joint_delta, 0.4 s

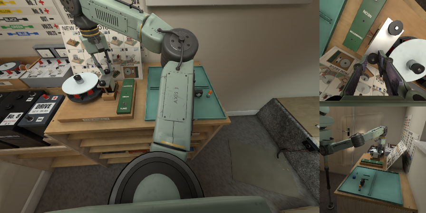R joints 19 113 -81 79 112 -102 31, 727 228 150, 0 0 -100, -55 83 1, 27. Torso joints 563. Base. Head -3 52. Camera 231 -4 466, 62 -4 -78, -6 -100 0

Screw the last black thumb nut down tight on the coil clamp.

R500500500500500500502515 B500500500 E501499
